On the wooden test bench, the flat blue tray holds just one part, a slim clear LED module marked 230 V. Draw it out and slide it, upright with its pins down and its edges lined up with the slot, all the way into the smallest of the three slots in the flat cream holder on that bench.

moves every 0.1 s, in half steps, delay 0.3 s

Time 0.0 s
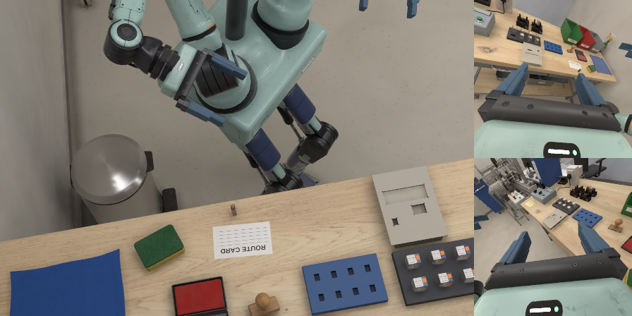C562 R477790432586538466459514410094e435778525 L556799486486538409403475504094e525779603

hold
R500506500 L500506500e489500494
R499520502e502514501 L499520502e476504485
R499540502e504528502 L497540501e465514477
R497554501e504540502 L497556501e466524475
R497560501e500546500 L499560502e470532475
R500556500e497546501 L502556501e477534479
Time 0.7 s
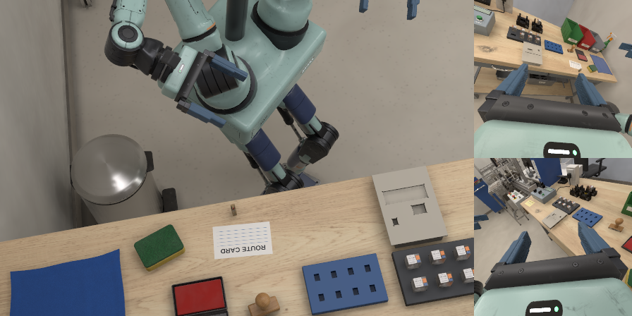C562 R478792432586538466459514410094e435778525 L556801486486538409403475504094e523779603

R503550499e498544499 L503550499e481534481
R503544499e498542499 L501544498e483534482
R501534498e501540498 L501532498e483532482
Le485520485
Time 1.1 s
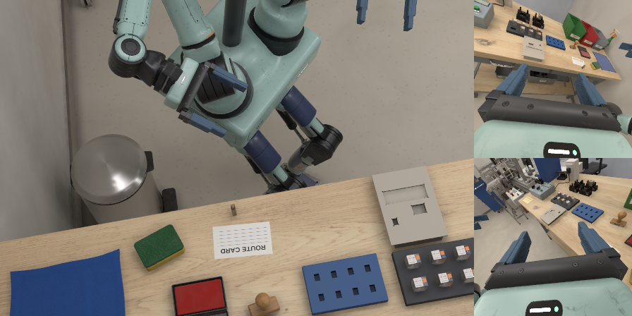C562 R477801432586538466459514410094e436786526 L556810487486538409403475504094e517784599

hold
hold
hold
hold
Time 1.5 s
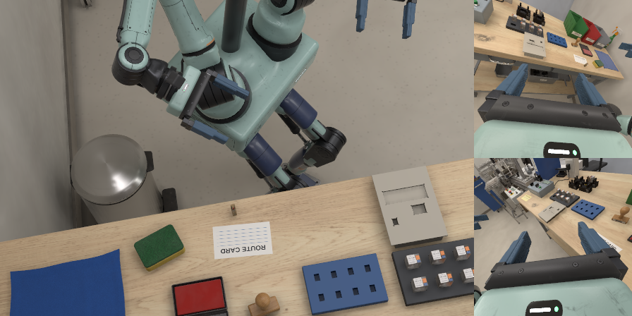C562 R477807432586538466459514410094e436793525 L556817486486538409403475504094e514789595

hold
R500500500
R502496496498502499500
R506490489496504495500
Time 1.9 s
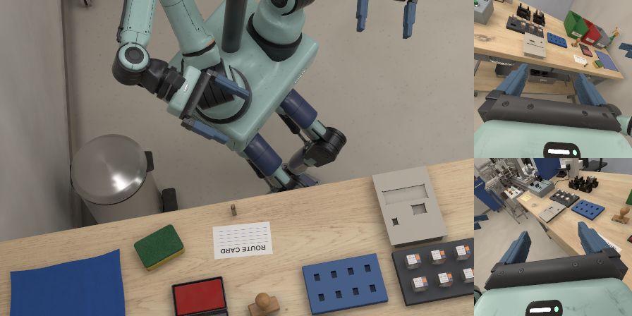C562 R477807432586538466459514410094e436793525 L556816486486538409403475504094e514789595

R511482479491506491500
R515474467487508486500
R516464457485512481500e481502492
R517456448483518477500e477504492
R518450441483522473500e472506492
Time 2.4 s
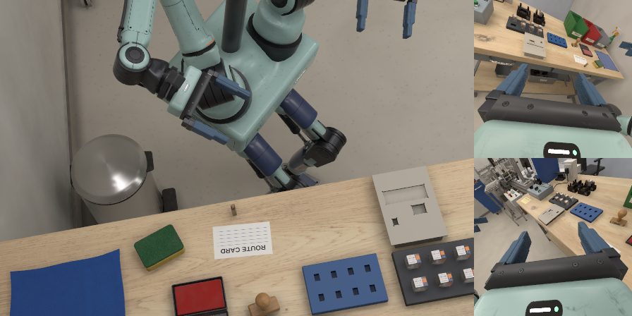C562 R478806430586535464457513411094e436793525 L556816486486538409403475504094e514789595

R512446434484528471500e473506490
R505446430486532467500e470506488
R497450428490536468500e468506488
R489462426497540467500e467506485
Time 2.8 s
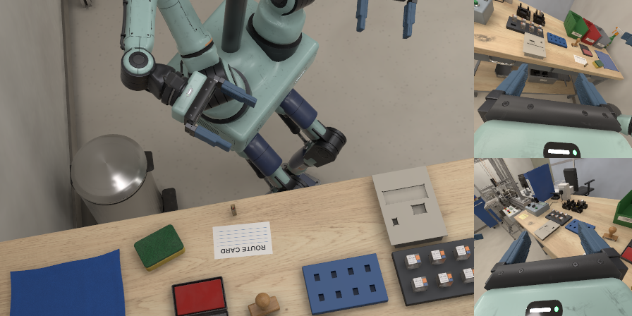C562 R481799421586520453450510414094e432793524 L556816486486538409403475504094e514789595

R482476427504544468500e466508484
R476496430513546471500e465510481
R472520438521546473500e465510481
R470544446532546478500e466510479
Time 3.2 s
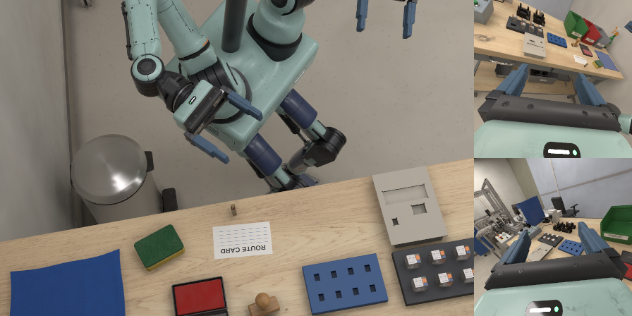C562 R481790409576501436436516425094e427794521 L556816486486538409403475504094e514789595

R472570458540544485500e467510478
R477590474547538493500e468510476
R483610489550532504500e469508472
R488626501551524518500
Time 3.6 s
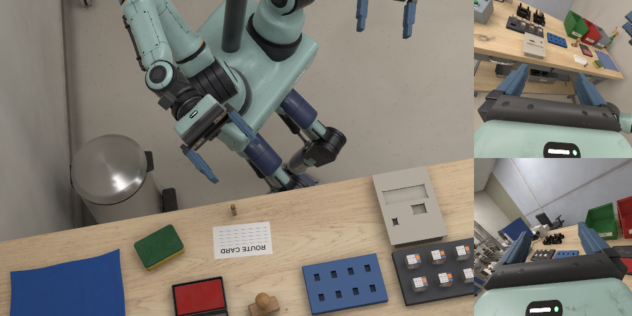C562 R477792397556498417423535447094e421795517 L556817486486538409403475504094e514789595

R489636508549516535500
R490636519548508546500
R490628531545500551500
R492616541543494550500
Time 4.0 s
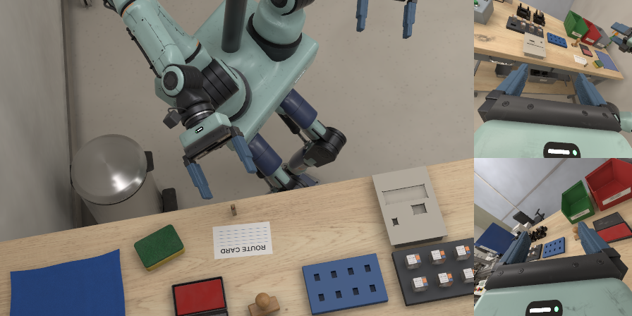C562 R474810394537524410414546476094e415797512 L556816486486538409403475504094e514789595

R492600545541490547500
R492586545537488540500
R493570544532488533500
R494552540526488528500
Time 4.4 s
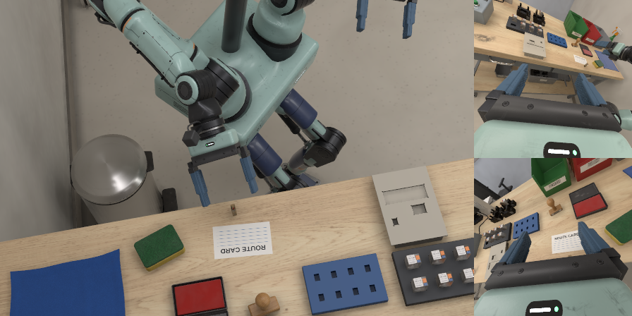C562 R472830398526553419405527488094e411797504 L556817486486538409403475504094e514789595

R495538531521490520500
R496524520513492514500
R497512510
hold
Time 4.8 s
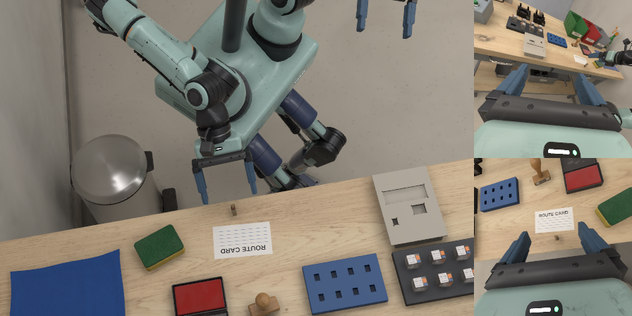C562 R471845406516574434401507484094e410797499 L556817486486538409403475504094e514789595

hold
hold
R501522494500496500460
R504544488500492500460
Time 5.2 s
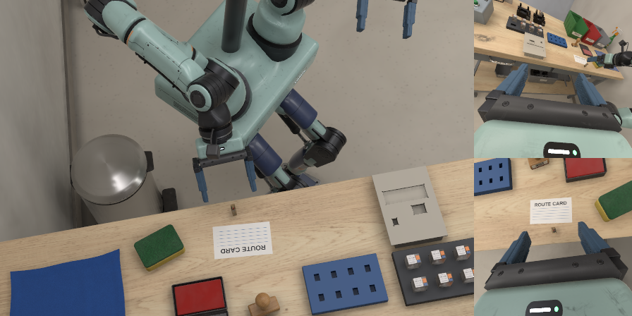C562 R470849410512580441402500480094e410797497 L556817486486538409403475504094e514789595

R504564484502488501460
R506562485500490500475
R503552486
R504538488
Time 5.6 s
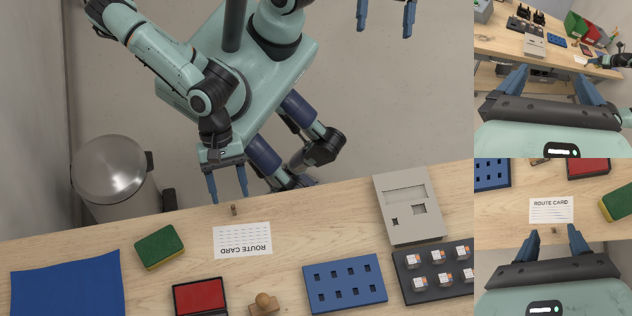C562 R470852409513580441402500478055e410797496 L556817486486538409403475504094e514789595

R502522492
hold
hold
hold
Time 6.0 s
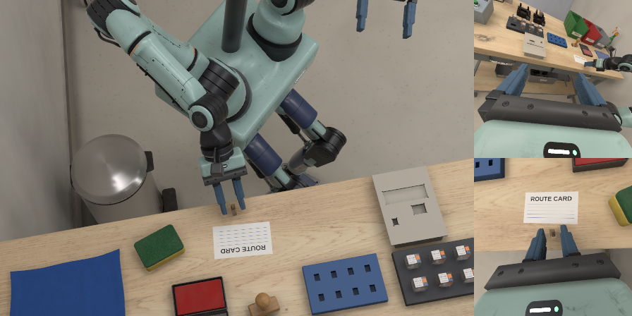C562 R471862406516580442403500474030e413795493 L556817486486538409403475504094e514789595

R500500500500500500470
hold
hold
hold
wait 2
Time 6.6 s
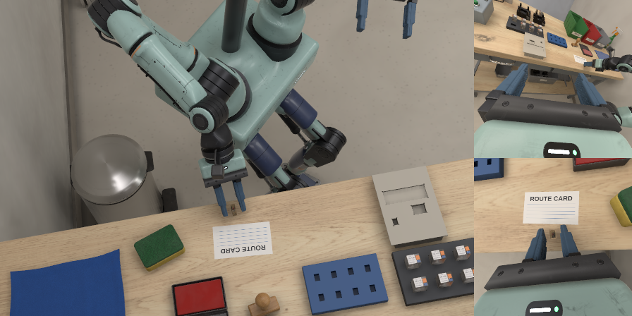C562 R471863406516580442403500474030e413794492 L556817486486538409403475504094e514789595

R500496500
R500482500
R504462500
R516442500
R533434497499502497500
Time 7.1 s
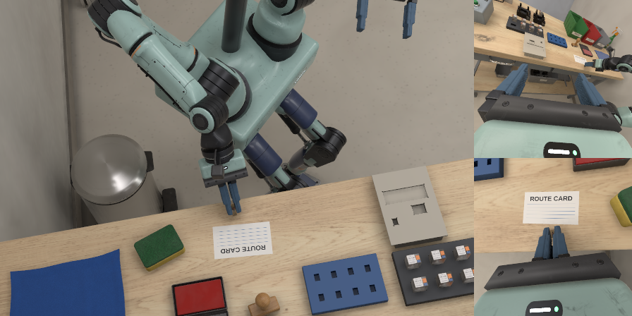C562 R471863406516580442403500474008e413794492 L556817486486538409403475504094e514789595

R563440493
R590454489497504496500
R614474486497504496500
R624488484497504494500
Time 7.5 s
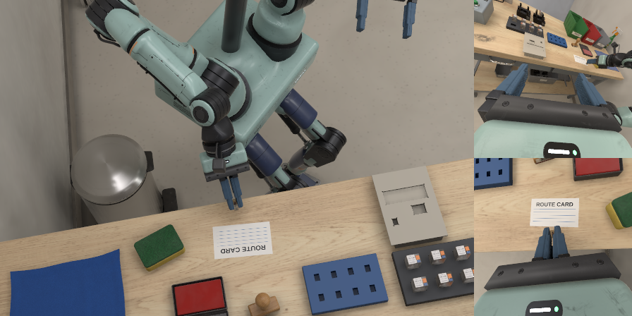C562 R474854406516580442403500474008e412795492 L556817486486538409403475504094e514789595

R628498485497504494500
R630500485495504493500
R630500485495506493500
R627500486
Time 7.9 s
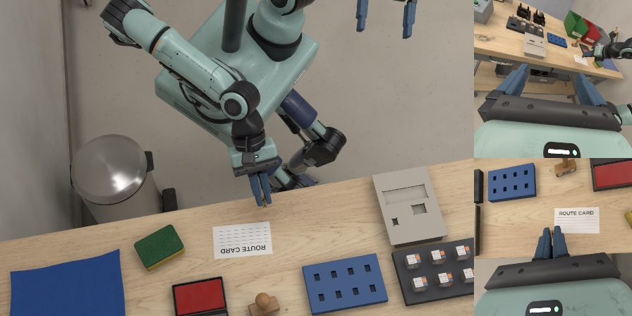C562 R491848403516578440403502477008e424788484 L556817486486538409403475504094e514789595

R627500486497504494500
R626500485497504494500
R627500486497504494500
R624500484496504495500
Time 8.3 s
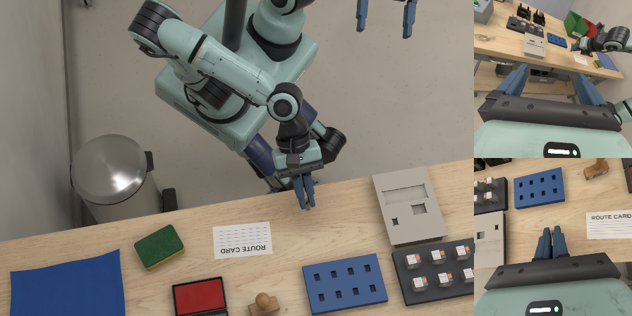C562 R514848401517576438402505480008e440785472 L556817486486538409403475504094e514789595

R616500487496504495500
R606502488496504495500
R592508490496504495500
R577514491
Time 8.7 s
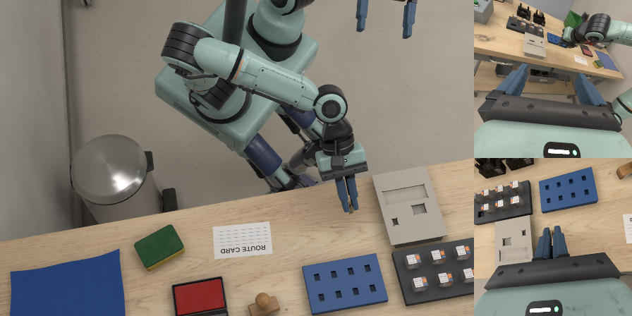C562 R536848398517575436402508482008e457787459 L556817486486538409403475504094e514789595

R558524493497502496500
R541530495
R522532498
R509528500
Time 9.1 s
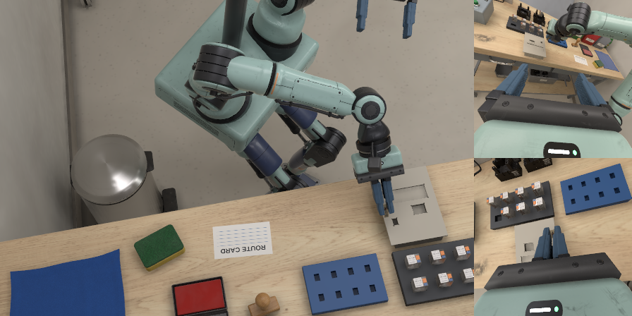C562 R553849396517573434402509485008e471792450 L556817486486538409403475504094e514789595

hold
hold
R498502499
hold
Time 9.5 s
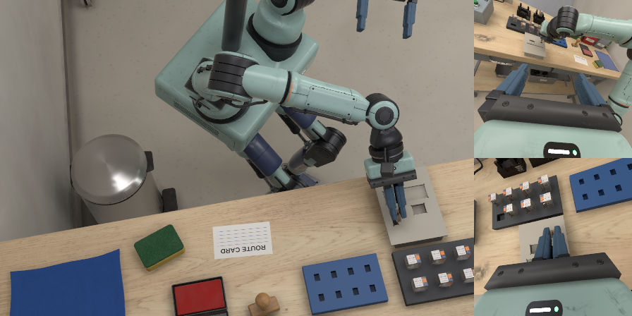C562 R559854395518572433402510485008e477794448 L556817486486538409403475504094e514789595

hold
R500500500
hold
R497502501
R495506502500498500500
R496510500
R497510501
R500508500
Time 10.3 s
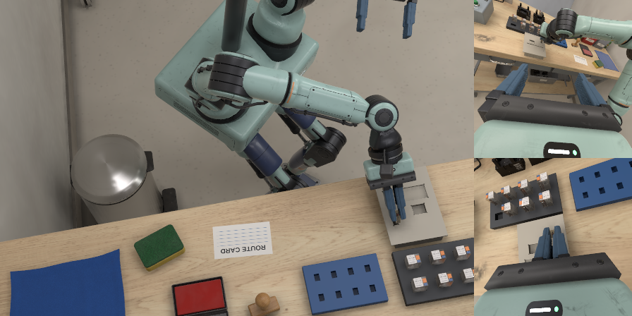C562 R558855395518572433402510485008e477795448 L556817486486538409403475504094e514789595

R500506500
R498506499
R496504500
R495502502
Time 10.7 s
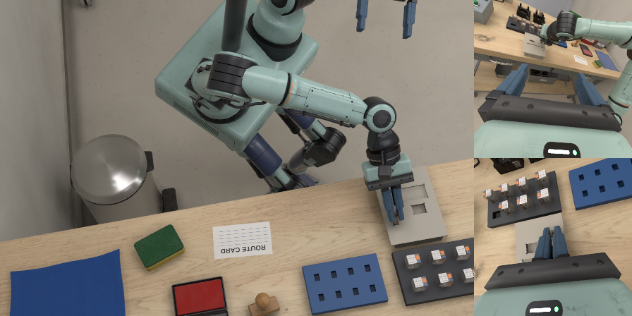C562 R558857396518572434402510484008e476794448 L556817486486538409403475504094e514789595

R496500503
R498502504502500501500
R501504503503500504500
R503506499507500508500
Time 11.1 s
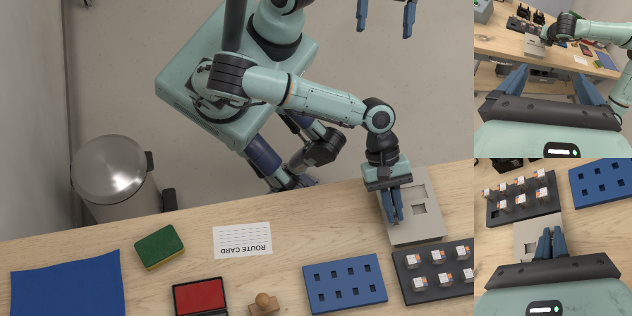C562 R557858396518572433402510484008e476794448 L556817486486538409403475504094e514789595

R504508497510500515500
R505508496513500518500
R504508497511500517500
R503506499508500511500
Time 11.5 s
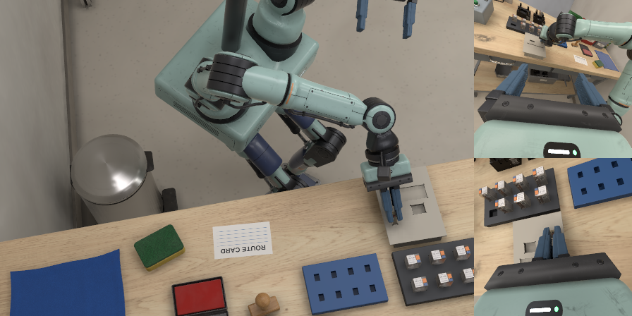C562 R557858396518573434402509484008e477795447 L556817486486538409403475504094e514789595

hold
hold
hold
R500502500500500500514
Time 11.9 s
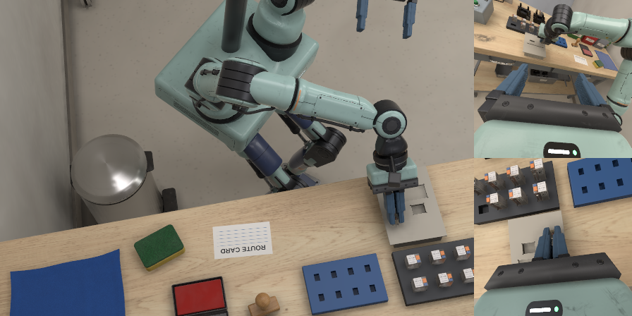C562 R558859395509579440401500485008e481797446 L556817486486538409403475504094e514789595

R500502500500500500532
hold
hold
hold
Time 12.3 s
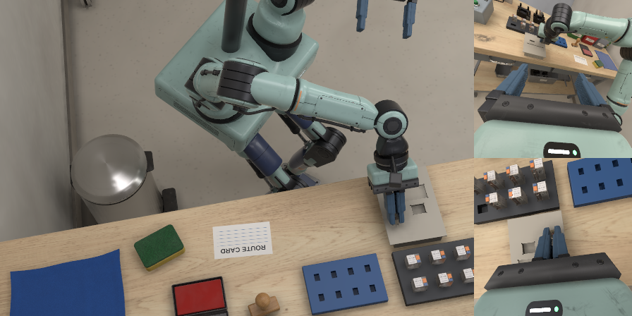C562 R558859395509580440401500485023e481797445 L556817486486538409403475504094e514789595

R500496500
R500482504
R499464511500500500515
R497442519
R496428525500500500524
